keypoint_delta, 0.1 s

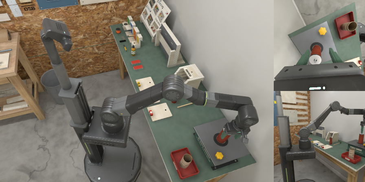R 530 1002 471, 0 100 0, -100 0 2, 66. Base. Camera 1288, 1 79 62, 100 -2 0

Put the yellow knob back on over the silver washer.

R484513462499500514501500485 B500500500
